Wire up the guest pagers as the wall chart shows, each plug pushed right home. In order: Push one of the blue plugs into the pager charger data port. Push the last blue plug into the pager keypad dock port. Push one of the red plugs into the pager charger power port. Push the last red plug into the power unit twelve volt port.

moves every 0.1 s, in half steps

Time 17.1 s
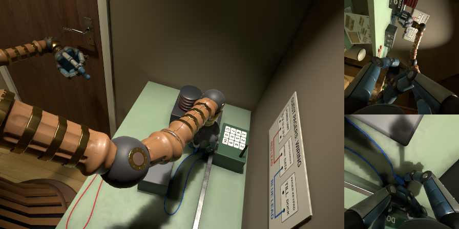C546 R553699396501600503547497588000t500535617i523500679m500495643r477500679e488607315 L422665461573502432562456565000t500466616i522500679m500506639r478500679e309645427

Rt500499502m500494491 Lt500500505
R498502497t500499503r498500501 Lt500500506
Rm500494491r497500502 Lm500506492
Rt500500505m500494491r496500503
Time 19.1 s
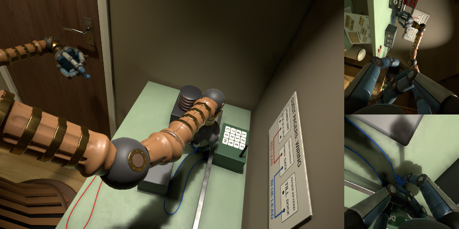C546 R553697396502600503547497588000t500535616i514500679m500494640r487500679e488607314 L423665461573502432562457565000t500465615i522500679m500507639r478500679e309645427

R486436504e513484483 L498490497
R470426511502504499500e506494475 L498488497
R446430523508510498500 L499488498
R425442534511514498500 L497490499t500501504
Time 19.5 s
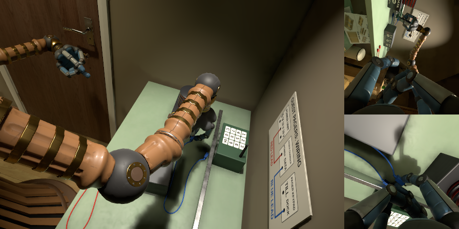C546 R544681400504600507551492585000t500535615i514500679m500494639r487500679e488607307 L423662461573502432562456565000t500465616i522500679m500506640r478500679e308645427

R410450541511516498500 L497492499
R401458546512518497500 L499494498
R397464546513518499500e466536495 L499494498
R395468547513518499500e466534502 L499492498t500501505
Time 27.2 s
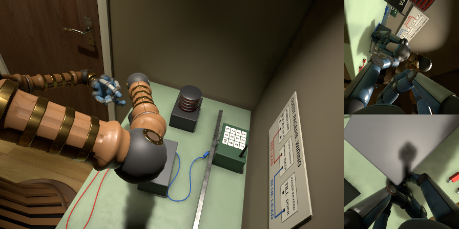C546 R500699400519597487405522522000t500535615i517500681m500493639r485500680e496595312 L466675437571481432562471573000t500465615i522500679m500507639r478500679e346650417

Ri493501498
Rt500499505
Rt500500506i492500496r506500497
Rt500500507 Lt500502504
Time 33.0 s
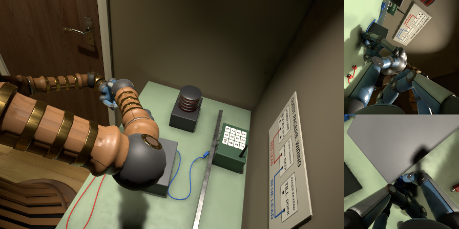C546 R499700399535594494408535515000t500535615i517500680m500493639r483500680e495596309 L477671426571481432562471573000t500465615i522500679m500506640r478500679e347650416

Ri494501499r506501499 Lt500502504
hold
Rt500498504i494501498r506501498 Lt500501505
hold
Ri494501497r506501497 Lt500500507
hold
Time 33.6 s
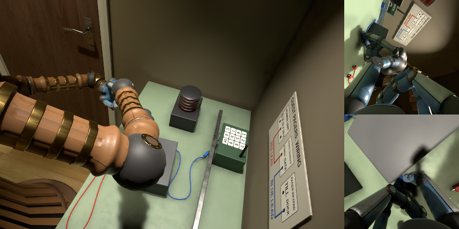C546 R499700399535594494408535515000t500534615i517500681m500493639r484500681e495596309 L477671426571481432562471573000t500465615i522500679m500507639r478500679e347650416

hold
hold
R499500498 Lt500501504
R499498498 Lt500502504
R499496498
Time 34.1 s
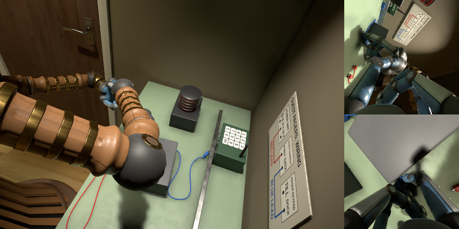C546 R499700399535594494408535515000t500534614i517500681m500493639r484500681e495596309 L477671426571481432562471573000t500465615i522500679m500507639r478500679e347650416

R498494501m500494491 Lt500501505
R498490501e504492507
R499486503e506488506 Lt500500507
R499484503
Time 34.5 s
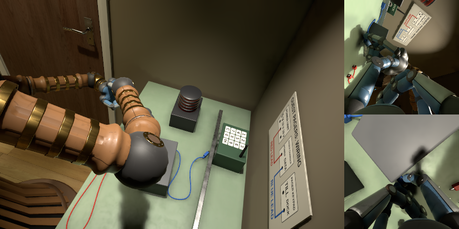C546 R499698400535594494408535515000t500534615i517501681m500492639r484501681e496594309 L477671426571481432562471573000t500465615i522500679m500507639r478500679e347650416

R500482504t500500505
R500482504t500500506
R499488503t500500507 Lt500502504
hold
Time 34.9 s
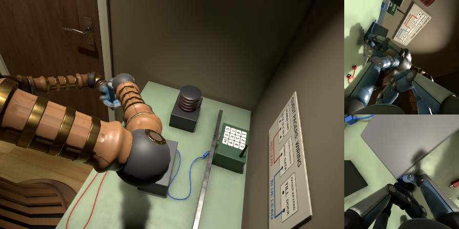C546 R500695401535594494408535515000t500535615i517501681m500492639r484501681e497593310 L477671426571481432562471573000t500465615i522500679m500507640r478500679e347650416

hold
Lt500501505
Rt500499504i490499495m500494491r511499495 Lt500500506
Ri488499494r512499494
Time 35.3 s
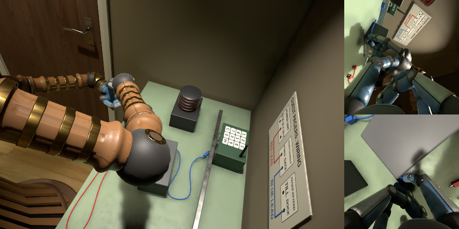C546 R500695401535594494408535515000t500535615i517501681m500493640r484501681e497593310 L477671426571481432562471573000t500465615i522500679m500507639r478500679e347650416

Lt500500507
Rt500499505
hold
Rt500500506 Lt500502504
R497498499t500500507m500494491
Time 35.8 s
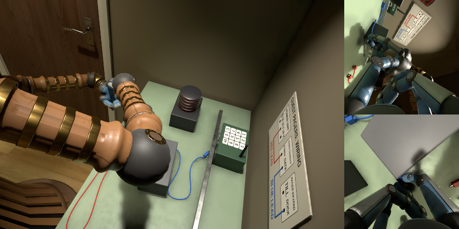C546 R500695401535594494408535515000t500535615i517500681m500493639r484500681e497593310 L477671426571481432562471573000t500465615i522500679m500506640r478500679e347650416

hold
Lt500501505
Lt500500506
hold
Lt500500507
hold
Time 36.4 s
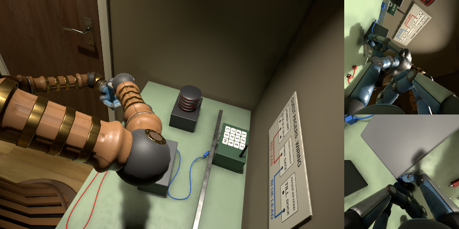C546 R500695401535594494408535515000t500535615i517500681m500493640r484500681e497593310 L477671426571481432562471573000t500465615i522500679m500507639r478500679e347650416

R497496499 Lt500501507
R497484502 L494500501t500502505
R498470504 L491500505t500502504
R499452505 L491500508
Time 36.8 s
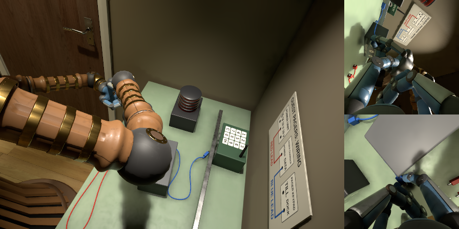C546 R499692401535594494408535515000t500535615i517500681m500493639r484500681e498591310 L476671427571481432562471573000t500465615i522500679m500507639r478500679e347650416

R500442507502502499500 L490500506t500501505
R503450505508506502500
R505462501515512505500 L499498498t500500507
R510462497523520512500 L506496494
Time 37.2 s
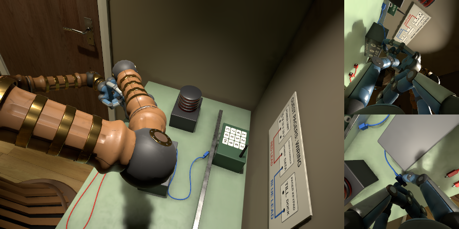C546 R500681403533594498408533521000t500535615i517500681m500493640r484500681e499588305 L475671428571481432562471573000t500465615i522500679m500507639r478500679e347650416

R513456494533528515500 L510494489
R518452491536532518500 L513492487
R520452490537532522500 L516492483t500502504
R520454490536534525500 L517494482503500501500
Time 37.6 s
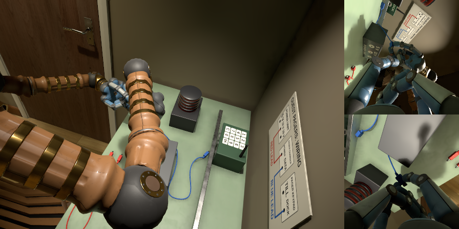C546 R504671402521596517413510548000t500535615i517499681m500493639r484500681e495593286 L479670425571481432562471573000t500465615i522500679m500507640r478500679e348650415

R520458490534534526500 L518494484
R520462490534532529500m500494492e461530435 L518492484t500501505
R497500502499498498500t500499504m500494491e504498507 L496498500t500500506
Re520488537 L486502508
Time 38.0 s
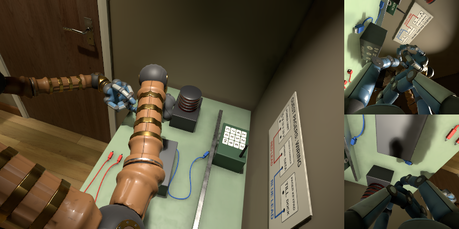C546 R507665400513595530422491561000t500535615i509500677m500493640r492500677e490597276 L482669422571482431563471572000t500465615i522500679m500507639r478500679e350650415

R491506508 Lt500500507
Rt500499505
hold
Rt500499506i506500502r494500502 Lt500502504
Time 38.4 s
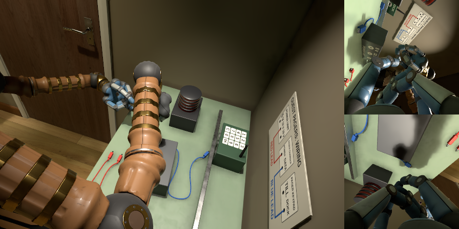C546 R506666401515595527420495559000t500535615i509500677m500493639r492500677e491597278 L481670424571482432563471572000t500465615i522500679m500506640r478500679e349650415

Rt500500507i505500501r495500501
Ri505500501r495500501
Ri505500500r495500500 Lt500501505
Rt500498504i505500500r495500500 Lt500500506
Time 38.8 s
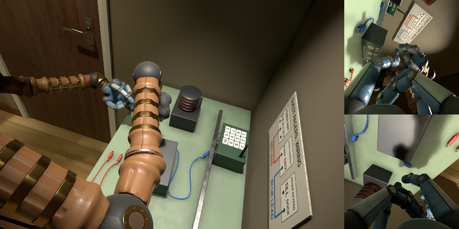C546 R506666401515595527420495559000t500535615i514500678m500493640r486500678e491597278 L481670423571482432563471572000t500466614i522500679m500507639r478500679e349650415

Ri505500500m500494491r495500500
Ri506500501r494500501 Lt500500507
Rt500499505r494500501
Rt500500506r496500501 Lt500501507
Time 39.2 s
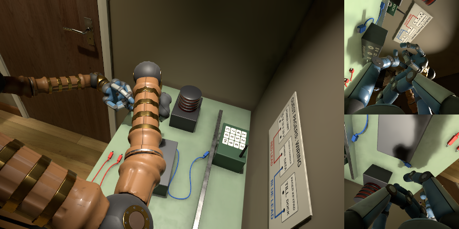C546 R506666401515595527420495559000t500534614i521500678m500493639r480500678e491597278 L481670423571482432563471572000t500465615i522500679m500506640r478500679e349650415

Rm500494491 Lt500502505
Rt500500507 Lt500502504
hold
Lt500501505
Rt500499504m500494491
Rt500498504 Lt500500507
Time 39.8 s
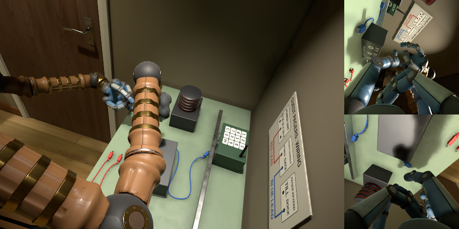C546 R506666401515595527420495559000t500535615i522500679m500493639r478500679e491597278 L481670423571482432563471572000t500465615i522500679m500507639r478500679e349650415

hold
R497498502t500499505
hold
Rt500500506 Lt500502504
Rt500500507
hold
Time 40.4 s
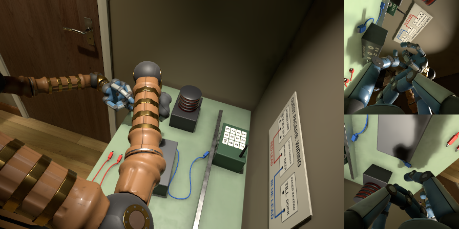C546 R506666401515595527420495559000t500535615i522500679m500493639r478500679e491597278 L481670423571482432563471572000t500465615i522500679m500507639r478500679e349650415

R497504502498500501500 L497498502t500501505
R495516508494498501500t500498504 L491498508t500500506
R493530516487494501500m500494491 L485498514
R491544524476490503500 L480500521t500500507
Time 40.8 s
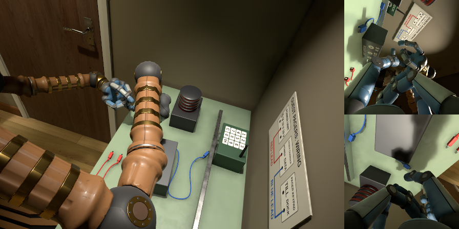C546 R505670403513597522418498558000t500534614i522500679m500493639r478500679e492597283 L479669425571482432563471572000t500465615i522500679m500507639r478500679e349650415

R488556531470486504500t500499505 L478500525
R487568533468484505500t500500506 L478500525
R488574531473486505500m500494491 L477498521t500502505
R490570522481492504500t500500507 L483498518t500502504
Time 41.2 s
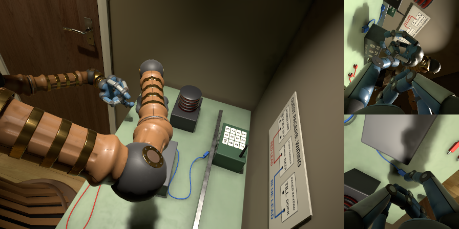C546 R503683408508600503413505549000t500535615i522500679m500493639r478500679e495596306 L476670430571482432563471572000t500465615i522500679m500506640r478500679e347650416

R493560511489496502500 L485496514
R496548505e492510529 L487496510t500501505
R498538501t500499504m500494491 L489498509t500501506
R500526500t500498504 L491498505
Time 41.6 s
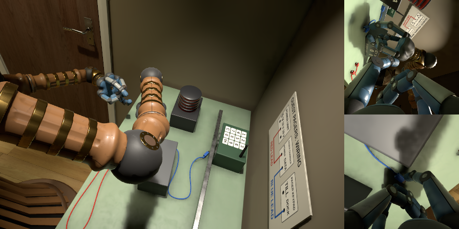C546 R502697411506600496412508546000t500535615i522500679m500493640r478500679e493599313 L473670434571482432562471572000t500465615i522500679m500507639r478500679e347650416

R497518499 L495498503t500500507
Rt500499505
R499500498
Rt500500506 Lt500502504
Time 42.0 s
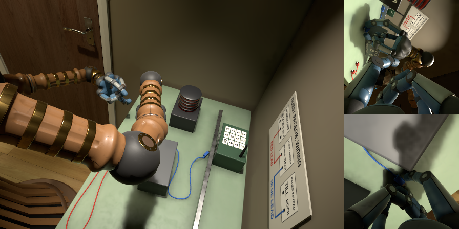C546 R502700411507600496412508546000t500535614i522500679m500493639r478500679e492600314 L472669434571482432563471572000t500465615i522500679m500506640r478500679e348650416

Rt500500507m500494491
Ri495500500r505500500
Lt500501505
Rt500499504i495500500m500494491r505500500 Lt500500506
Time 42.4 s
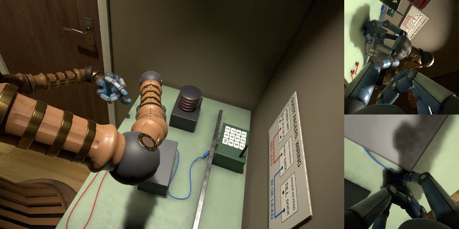C546 R503700411507600496412508546000t500535615i518500679m500493640r482500679e492600313 L472669434571482432563471572000t500465614i522500679m500507639r478500679e348650416

Ri494500500r505500500
Rr505500499 Lt500500507
Rt500499505i494501499r505500499
Rt500499506i492501497r506500499 Lt500501507
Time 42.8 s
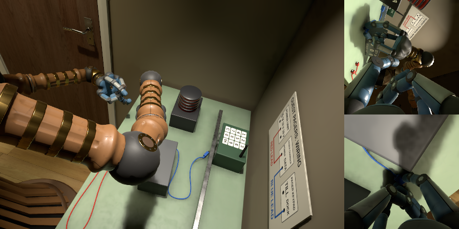C546 R502700411507600496412508546000t500535615i516500681m500493639r483500680e492600313 L472669434571482432563471572000t500465615i522500679m500506640r478500679e348650416

R497500499r507500498 Lt500502505
Rt500500507 Lt500502504
hold
Lt500501505
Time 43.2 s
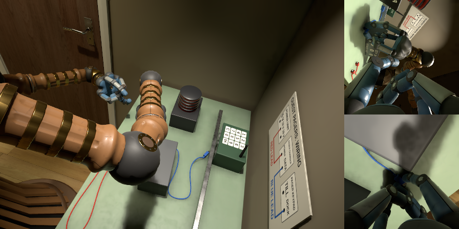C546 R502700411507600497412508546000t500535615i516500681m500493640r483500681e492600313 L472669434571482432563471572000t500465615i522500679m500507639r478500679e348650416

Lt500501506
hold
R497496499 Lt500500507
R500486500
R505472501
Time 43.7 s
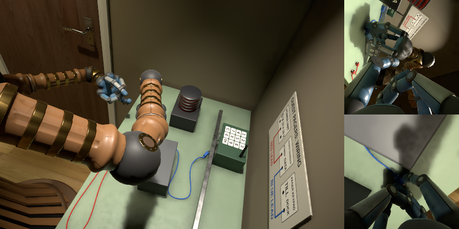C546 R503699411507600496412508546000t500536615i516500681m500493639r483500681e493599313 L472670434571482432563471572000t500465615i522500679m500507640r478500679e348650416

R514462501 Lt500502504
R525460499
R536464497
R542470496 Lt500501505
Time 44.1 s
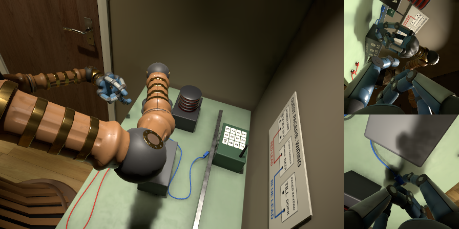C546 R508691411507600497412508546000t500535615i516500681m500493640r483500681e495595312 L472669434571482432563471572000t500466614i522500679m500507639r478500679e348650416

R545472494 Lt500500506
R545474494
R545478494 Lt500500507
R545480494500498500500
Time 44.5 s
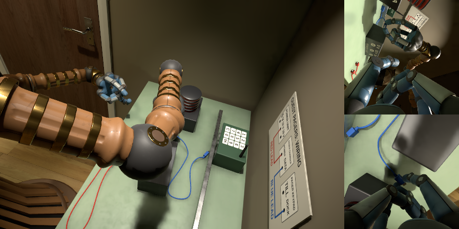C546 R520685410506600496411507546000t500536615i516500681m500493640r483500681e497592312 L472669434571482432563471572000t500465615i522500679m500507639r478500679e348650416

R548482494e511476507
R545484494 Lt500502505
R538486493 Lt500502504
R527490495
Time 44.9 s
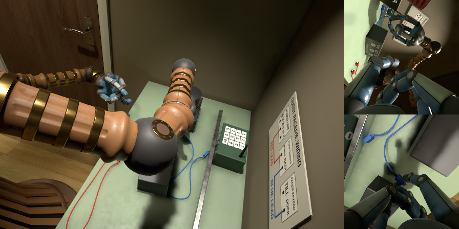C546 R530682409506600497411507545000t500535615i516501681m500493639r483500681e500587313 L472670434571482432563471572000t500465614i522500679m500507639r478500679e348650416

Lt500501505
Lt500501506
R497498499
Lt500500507
hold
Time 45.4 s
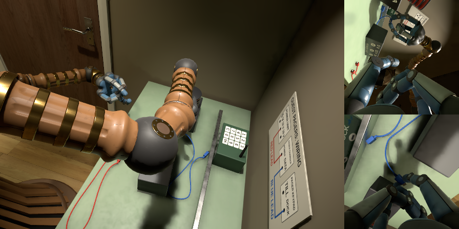C546 R531682409506600497411507545000t500536615i516501681m500493640r483500681e500587313 L472669434571482432563471572000t500465615i522500679m500507639r478500679e348650416

Rt500498505i490499495m500494491r509500496
Rt500499506i488499494r512500494 Lt500502504
Rt500499507 Lm500506491
Ri489500494
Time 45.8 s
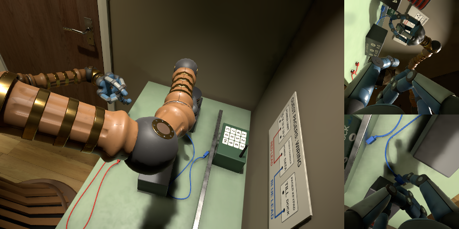C546 R531682409506600497411507545000t500535615i515500681m500493639r483500681e500587313 L472669434571482432563471572000t500465614i522500679m500507639r478500679e348650416

Lt500501505
Rt500499504 Lt500500506
Rt500498504
Lt500500507m500506491
hold
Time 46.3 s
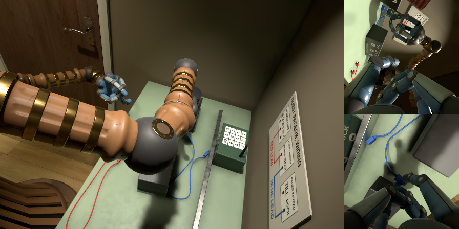C546 R531682409506600497411507545000t500535614i515500680m500493639r483500681e500587313 L472669434571482432563471572000t500465615i522500679m500507639r478500679e348650416

Lt500501507
Lt500502504m500506491
hold
hold
R501480497 L514492492t500501505
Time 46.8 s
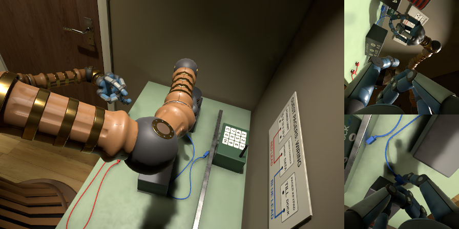C546 R531682409506600497411507545000t500534614i515500680m500493639r483500681e500587313 L472669434571482432563471572000t500466614i522500679m500507639r478500679e348650416

R505460497 L530484484502502499500t500500506
R510444494503502501500 L542476477504504500500
R513438490503504501500 L547472474507504500500t500500507
R512446488510512501500 L542476477506504499500
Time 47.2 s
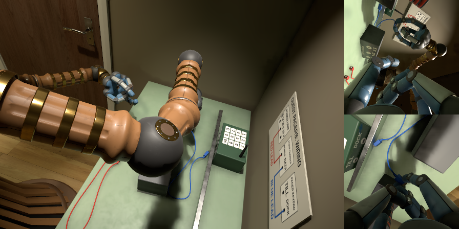C546 R533672408506600498412507546000t500534614i515500680m500493639r483500681e502583309 L480666430569483430564469570000t500465615i522500679m500507639r478500679e355649414

R507460489520520502500e500502453 L530482484504504500500
R504466484528530504500e491516431 L526484484504504500500t500502504
R506464480535538507500 L527482483506504499500
R508468479537540510500 L527484483507504500500
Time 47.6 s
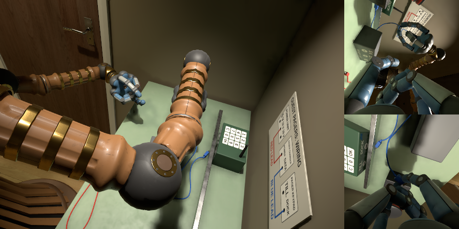C546 R535662405505598517424493565000t500534614i515500680m500492639r483500681e500586293 L488662426566486426566465566000t500465614i522500679m500507639r478500679e363648413

R508472479538540512500 L526484484505504501500t500501505
R506476480538540517500 L523486488504504500500t500500506
R505478481537538519500 L522486489504504500500
R505482481539538521500 L520486490504504500500t500500507
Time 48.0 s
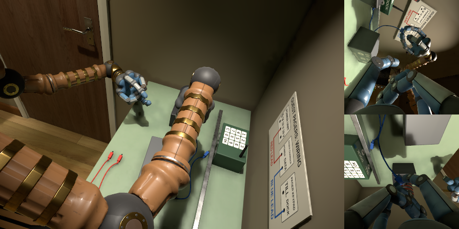C546 R537657401503590543450464579000t500534614i515500680m500493640r483500681e489599277 L494659423564489424569463563000t500465615i522500679m500507639r478500679e370646412

R503482482538536524500e439560457 L519486489504504500500
R501484483537534527500e441556468 L519488489504504500500t500501507
R502486485537532529500 L520488490503504498500t500502504
R502490487538530531500 L518488491504504500500
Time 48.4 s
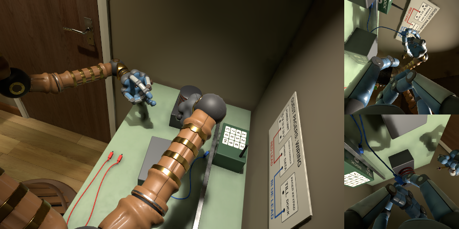C546 R538653398501577564478438575000t500534614i515500680m500492639r483500681e475612269 L499657420561491422570461560000t500465615i522500679m500506640r478500679e376644411

R503490489537528534500 L518486491504504500500
R501490490536526537500 L518488491504504500500t500501505
R501492490536524537500 L520488490504504500500t500500506
R501492490536520539500e455538515 L519488489504504500500e535486495
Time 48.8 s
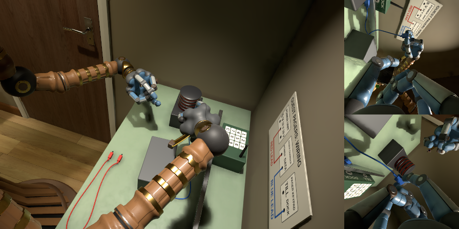C546 R540650396499553584516417553000t500534614i515500680m500493640r483500681e461625269 L504654418558493419572459556000t500465615i522500679m500507639r478500679e382642411

R501492490536518539500e464532517 L517488490504504500500t500500507
R501492490535516542500 L521486488504504500500
R499492491536512544500 L521486488503504498500t500501507
R502492492536510544500 L522486489503504498500t500502504
